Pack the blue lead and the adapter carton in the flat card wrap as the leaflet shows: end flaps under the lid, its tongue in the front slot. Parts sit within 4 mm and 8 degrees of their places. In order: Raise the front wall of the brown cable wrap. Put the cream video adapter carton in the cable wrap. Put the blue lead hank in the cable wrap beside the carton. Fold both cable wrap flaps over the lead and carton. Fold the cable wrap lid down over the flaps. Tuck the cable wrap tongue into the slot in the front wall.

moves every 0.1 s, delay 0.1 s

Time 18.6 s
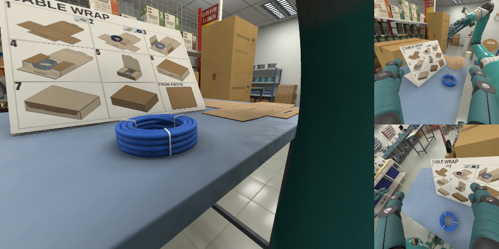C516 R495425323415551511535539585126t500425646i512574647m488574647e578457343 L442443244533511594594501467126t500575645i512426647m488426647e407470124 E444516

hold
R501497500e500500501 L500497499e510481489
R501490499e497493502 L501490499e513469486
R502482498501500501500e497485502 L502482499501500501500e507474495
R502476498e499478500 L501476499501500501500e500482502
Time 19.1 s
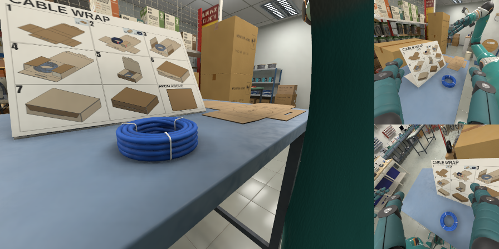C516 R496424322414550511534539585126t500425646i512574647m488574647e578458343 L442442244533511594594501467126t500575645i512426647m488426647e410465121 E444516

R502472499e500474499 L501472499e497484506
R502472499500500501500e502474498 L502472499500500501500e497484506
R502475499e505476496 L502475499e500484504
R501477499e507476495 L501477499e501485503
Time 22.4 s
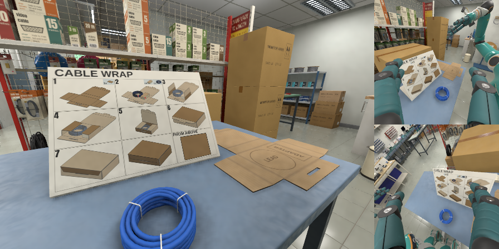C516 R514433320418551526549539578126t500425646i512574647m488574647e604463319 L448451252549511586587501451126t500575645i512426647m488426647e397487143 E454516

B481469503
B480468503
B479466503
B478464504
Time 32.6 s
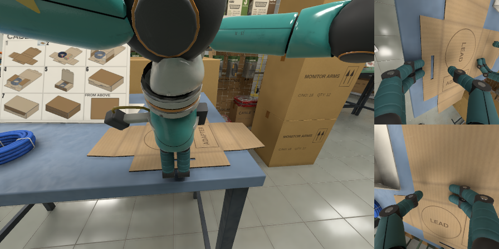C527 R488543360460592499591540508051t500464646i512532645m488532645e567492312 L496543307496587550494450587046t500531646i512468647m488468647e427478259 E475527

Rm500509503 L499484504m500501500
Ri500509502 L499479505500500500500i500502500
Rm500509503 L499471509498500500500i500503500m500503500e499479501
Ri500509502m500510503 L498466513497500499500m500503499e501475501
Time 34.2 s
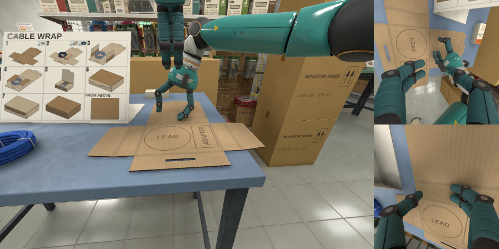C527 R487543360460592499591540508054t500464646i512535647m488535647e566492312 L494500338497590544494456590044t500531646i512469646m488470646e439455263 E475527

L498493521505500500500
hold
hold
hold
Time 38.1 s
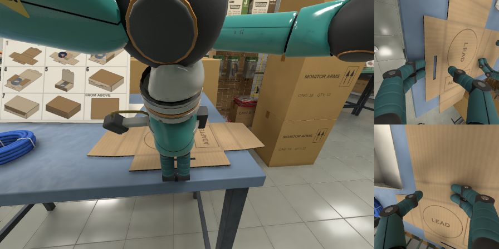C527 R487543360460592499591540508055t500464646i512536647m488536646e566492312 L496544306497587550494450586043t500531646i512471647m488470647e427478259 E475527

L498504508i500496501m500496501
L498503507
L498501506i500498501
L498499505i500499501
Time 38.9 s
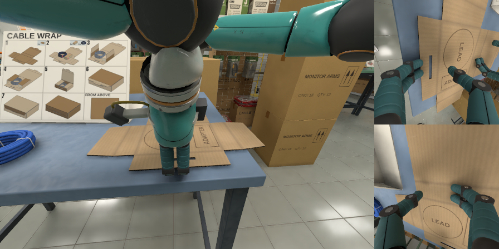C527 R487543360460592499591540508055t500464646i512536647m488535646e566492312 L496541307497587550494450587048t500531646i512466648m488466648e427476259 E475527

Li500505499
Li500506499m500505499
Ri500507501 Lm500506499
L499498503i500506499
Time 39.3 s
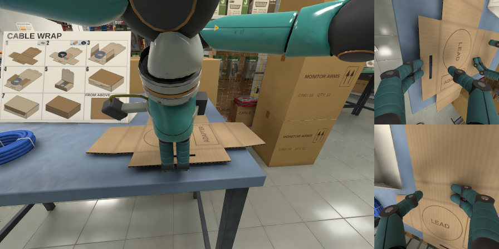C527 R487543360460592499591540508055t500464646i512536647m488536646e567492312 L496540307497587550494450586048t500531646i512466647m488466647e427476259 E475527

L499492504i500507499m500506499
L499485506i500507499m500507499
L499481508499500500500i500507499
L499477510498500500500i500508499m500507499
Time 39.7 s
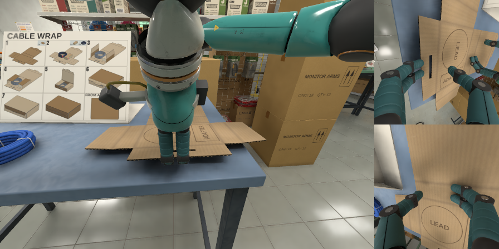C527 R487543360460592499591540508055t500464646i512536647m488535646e567492312 L496535308497587549494450587047t500531646i512467647m488467647e427474260 E475527

Rm500512502 L499474513497500500500m500507499
L498472516i500508499m500508499
L498473518499499500500i500509499
L498474521499499500500m500508499
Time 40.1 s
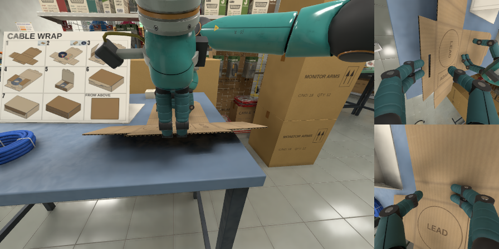C527 R487543360460592499591540508055t500464646i512536647m488536646e567492312 L496524312497589546494454589046t500531646i512468647m488468647e427467260 E475527

L498476523498500499500i500509498
L497477525498500499500m500508499
L497479526m500508499
L498482528499500500500i500508499
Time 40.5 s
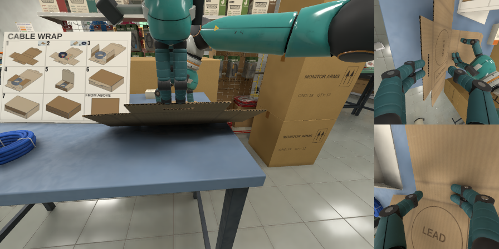C527 R487543360460592499591540508055t500464646i512536647m488536646e566492312 L495513319497591542493458591044t500531646i512470646m488470646e430461261 E475527

L498484529
L497485530
L497487530i500504500m500503500
L497488531503499500500i500502501
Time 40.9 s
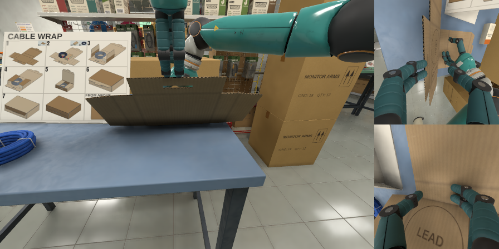C527 R487543360460592499591540508054t500464646i512536647m488535646e566492312 L494504329497592540494460591040t500531646i512474645m488474645e435457262 E475527

L498490531504499501500i500500501m500499501
Ri500507501 L498492531505500501500i500498501m500498501
L498494532506500500500i500497501m500497501
Rm500513502 L498497525506500500500i500496501m500496502
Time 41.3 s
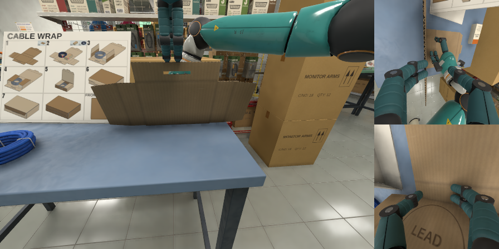C527 R487543360460592499591540508054t500464646i512536647m488535646e566492312 L493498341497589545493455589039t500531646i512475646m488475645e442454263 E475527

L499500514i500495502m500495502
Li500494502m500494502
Li500494502m500494502
Li500494501m500494501
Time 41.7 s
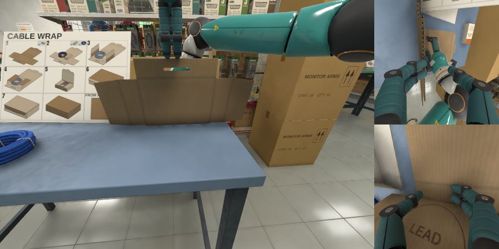C527 R487543360460592499591540508054t500464646i512536647m488535646e566492312 L493497346496588548493452587041t500531646i512473647m488473646e444454264 E475527

L501508492i500494501m500494501
L502515474499500500500i500494501m500494501
L503522462498500500500i500494501m500494501
L503528459
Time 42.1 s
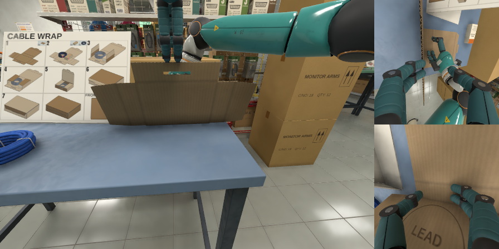C527 R487543360460592499591540508054t500464646i512536647m488535646e566492312 L494499338496588548493452587044t500531646i512470647m488470647e440454263 E475527

L503532462
L503536464i500498500
L503537466
L503536466501500500500i500502500m500502500e487513497
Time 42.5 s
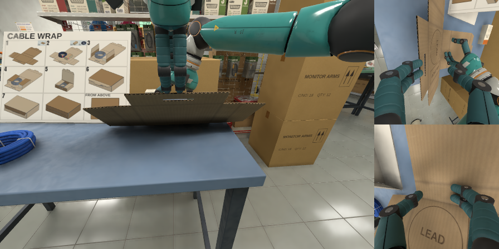C527 R487543360460592499591540508054t500464646i512536647m488535646e566492312 L495511320496588547493453588049t500531646i512465647m488464647e430458261 E475527

L502532470i500503500m500504500
L501528479i500504500m500504499
L500527490
Rm500514502 L501528498500501500500m500502499
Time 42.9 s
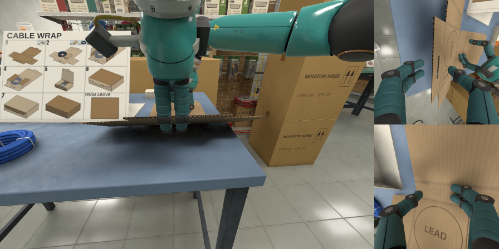C527 R487542360460592499591540508054t500464646i512536647m488535646e567492312 L496524309496587548493451587046t500531646i512468647m488468647e427464260 E475527

R501505498 L500526506501500500500
R500491494 L498520515502500500500
R500482482 L498514515
R501479468i500498500m500503500 L500506508
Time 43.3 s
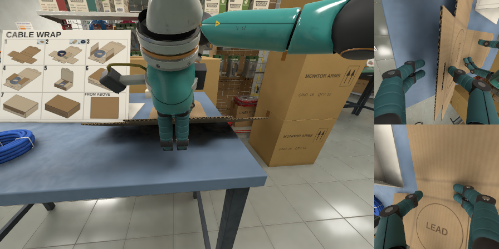C527 R487539357460592498591540508062t500464646i512541648m488546649e568491312 L495533312496587550494450586045t500531646i512469647m488469646e427470260 E475527

R504490457i500495499m500491499 L501508500
R504505454i500494499m500488498 L500516496
R503514466 L500522495
R501516483m500495499 L500524494
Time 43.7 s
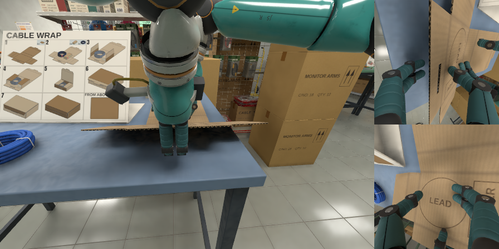C527 R488536340459591499591541508057t500464646i512537647m488539647e578491311 L495538312496586550494450586045t500531646i512469647m488469646e428473260 E475527

R500515496 L500518495
R500515499 L500510497
R500514499
R500516499 Li500501499
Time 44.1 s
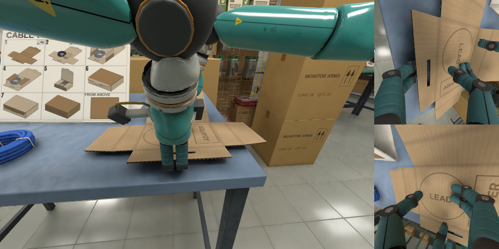C527 R488541338459591499591541508054t500464646i512536647m488534646e580494309 L495543310496586550494449586045t500531646i512469647m488469646e428477259 E475527

R499516499m500503501 Lm500501500
R499514498 L501501500
Rm500506503
Ri500503502m500508503
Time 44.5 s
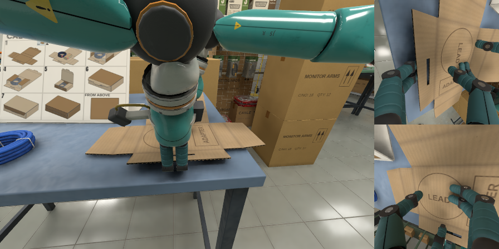C527 R489543338460592499591540508051t500464646i512533645m488531645e580495309 L495544311496586551494449586045t500531646i512469646m488469646e428477259 E475527

R498512499499500501500i500504502m500509503
Rm500510503
Ri500505503m500511504 L500498501
Ri500506503m500512504 L499495503501500500500
Rm500513503 L499491504502500500500
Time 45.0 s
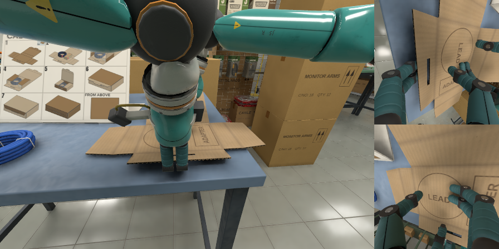C527 R489543338460592499592540508051t500464646i512533645m488531645e580494309 L495544311497586550494449586044t500531646i512470646m488470646e428478259 E475527

R498513498m500513503 L498489505503499500500m500502500
Ri500506502m500514502 L497488507504499500500
Ri500507502m500515502 L497488510503500501500i500505499m500505499
Rm500516502 L496489512503500501500i500508499m500508499
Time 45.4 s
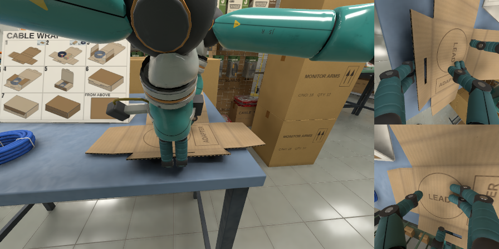C527 R489542338460592499592540508052t500464646i512534647m488532646e580494310 L495541312496584554493446584050t500531646i512464647m488464647e427476259 E475527

R499515498 L495490515504500500500i500511499m500511499e499491500
Ri500507501m500517502 L494493517504500500500i500513499m500513499
Rm500517502 L495496519504500501500i500515498m500515498
Rm500517502 L495499520503499501500i500516498m500516498
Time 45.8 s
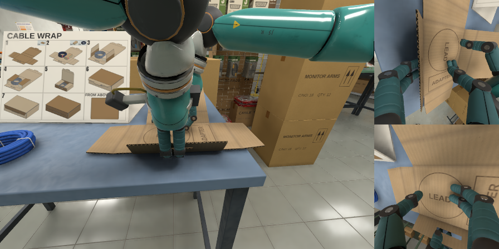C527 R488542339460592500591540508053t500464646i512535647m488533647e580494310 L494537316497581558494442581052t500531646i512462647m488462648e427474259 E475527

Rm500518502 L495500521i500516497m500517497
Rm500518501 L495501522i500516497m500517497
L496506519i500513498m500516497
Rm500518501 L496507516i500513497m500515497
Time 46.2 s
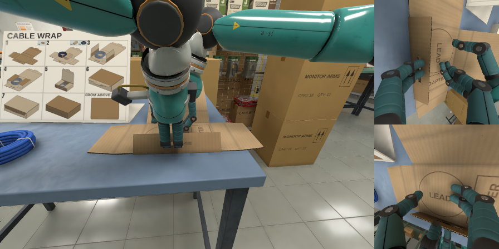C527 R488543339459591500591540508054t500464646i512536647m488534647e580495310 L493538322496581559494441580047t500531646i512468647m488467647e428474260 E475527

Rm500518501 L497508513i500514497
L497507510
Rm500518500 L497505508m500515497
hold
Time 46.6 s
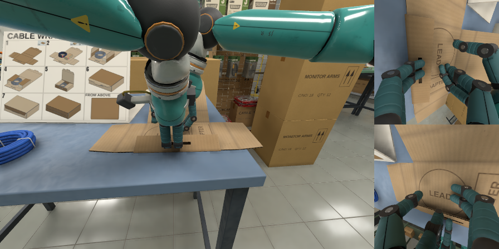C527 R488542339459591500591540508055t500464646i512536647m488535647e580495310 L493541325496581559494441581045t500531646i512469646m488469646e430476260 E475527

hold
Rm500518501 L497501508
L497502507m500514498
Ri500505501 L498505505
L498507504i500511498
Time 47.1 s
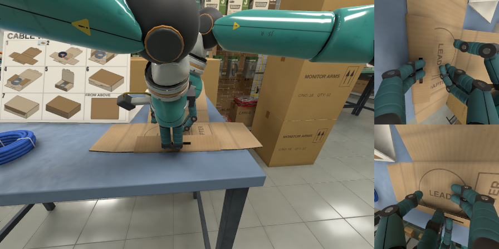C527 R488542339459591500591540508055t500464646i512536647m488536646e580495310 L493541325496581559494441581044t500531646i512471646m488470646e429477260 E475527

L498506504
L498500503i500507499m500510499
L498492499i500505499m500508499
L499487494i500503499m500507499
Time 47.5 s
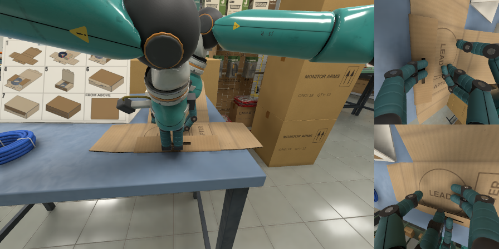C527 R488543339459591500591540508055t500464646i512536647m488535646e580495310 L493542324496581559494441581039t500531646i512475646m488474646e429477260 E475527

L499489490i500502499m500506499
L499493486500500500500i500502499m500505499
L499496483498500500500i500501500m500504499
L499499485497499500500i500498500m500504499
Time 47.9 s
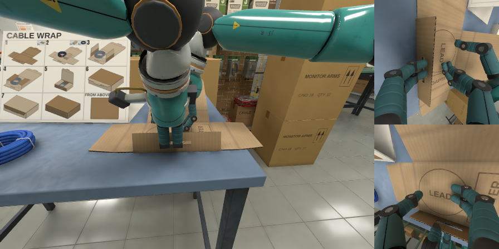C527 R488542338460591500591540508055t500464646i512536647m488535646e580495309 L493538319496580559494440580040t500531646i512475646m488474646e427475259 E475527

Li500495501m500497500
Li500495501m500493501
L500501500i500496501m500493501
Ri500504501m500518502 Lm500495501
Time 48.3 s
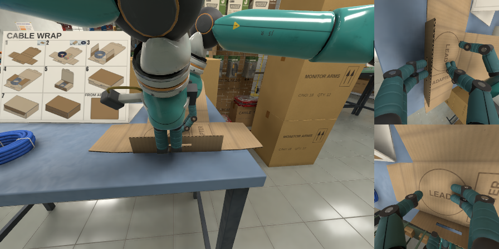C527 R488543338460591500591540508055t500464646i512536647m488535646e580495309 L493537315496582558493442581041t500531646i512472646m488475646e426474259 E475527

hold
R502510497t500495500i500510501m500524501 L500497500t500505500i500495500m500494500
R502497495t500487500i500520500m500534498 L501482497t500513500i500487500m500487500e498485500
R504483494498503500500t500487500i500523500m500537497e506497500 L499469494500503501500t500521500i500479500m500479500e495475499
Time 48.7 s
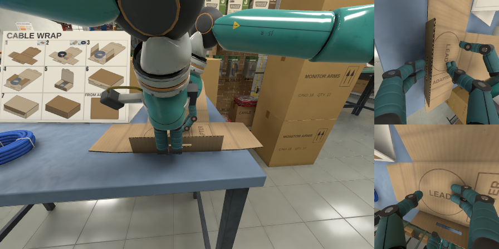C527 R488542338460591499591540508056t500463646i512536647m488536647e580494309 L493537314496582557494442582045t500532646i512469647m488469647e426474259 E475527

R513473500497512501500i500514499m500533495 L495471491499511506500t500525500i500474500m500474500
R522469506495521502500i500500499m500501499 L491481489497519510500t500527500i500472500m500475500
R526469508495524502500i500494500m500484502 L489486490497522512500t500523500i500478500m500476500
R527471509494525501500i500494500m500480503 L489488490497522512500t500514500i500485499m500483499
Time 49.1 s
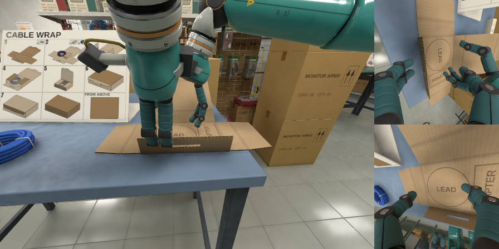C527 R493532338459591502591541491095t500450646i512555647m488570644e585491309 L491525311498582557511444582099t500559646i512442648m488443647e422463257 E475527

R531474512494525501500m500486501 L489489490496523512500t500507499i500492499
R535478515494525501500 L489491489496523512500t500504499
R539484518494525501500 L489494489497523512500t500502499
R542487521494524501500 L490495489497523512500
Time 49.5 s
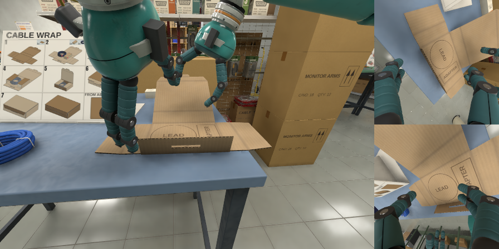C527 R507520343459591510580541455083t500450646i512550647m488550647e596484307 L486520306501585553548453574126t500574646i512426646m488426647e416455253 E475527

R543491523494523500500m500499500 L490496489497523512500e491484490
R544494525494522500500 L490497489497523512500e491484490
R544495525495521501500 L489497489497523512500e492487490
R545497525495521501500 L489499489497523512500e492489491
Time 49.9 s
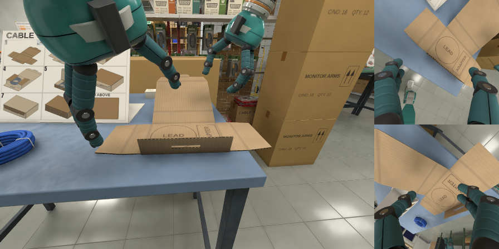C527 R525515353462591516558537427082t500450646i512550647m488549646e607479302 L482518301504587550578466553126t500575645i512426646m488426646e411448249 E475527

R544495525495522500500 L490498489497522512500
R545496525495522500500 L490499489497522512500
R545494525495521501500 L490498489497523512500
R545495525495521500500 L491499489497522512500
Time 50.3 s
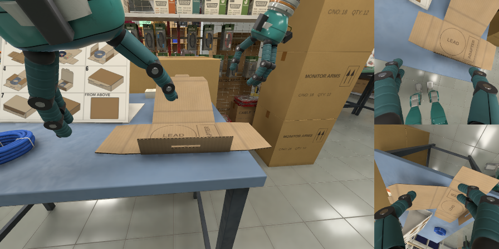C527 R545513364467592520531531410082t500450646i512550647m488549646e613474298 L477517296504589545596484525126t500575645i512426646m488426646e408443245 E475527

R544496525495522500500 L492499492497518510500
R544495526495522500500 L494499494498513507500
R544495525495521500500 L497500497499507503500
R542495524496520500500 L499501498499503501500
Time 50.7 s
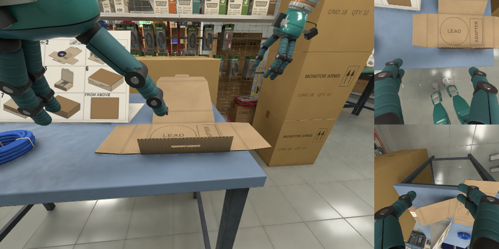C527 R564510375472593523500524403082t500450646i512550647m488549647e614471297 L474516292502591541600499498126t500575645i512426646m488426646e406440242 E475527

R534496519497517500500 L499501499499501501500
R524498514497512500500
R514499508498507500500 L500500500500500500500
R507500504500504499500
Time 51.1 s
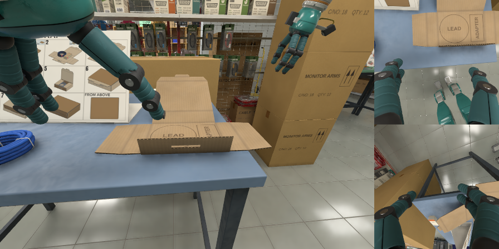C527 R579508383477595523476517405082t500450646i512550647m488549647e611470300 L474516291502591540600500495126t500575645i512426646m488426646e406440242 E475527

R503500502
hold
hold
L500501501
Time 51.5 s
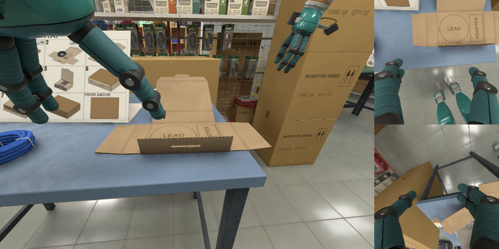C527 R581508385478595524473518405082t500450646i512550647m488549647e611469300 L474516291502591541600500495126t500575645i512426646m488426646e406440242 E475527

hold
B501500501
B508502510
B521506526
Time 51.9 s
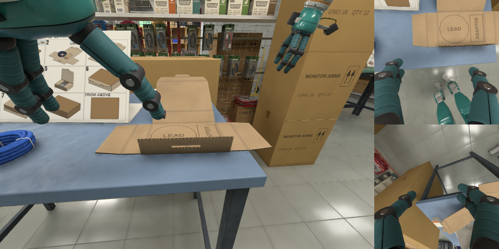C527 R581508385478595524473518405082t500450646i512550647m488549647e611469300 L474516292502591541600500495126t500575645i512426646m488426646e406440242 E475527

B535510543
B546513555
B553515564
B556516568
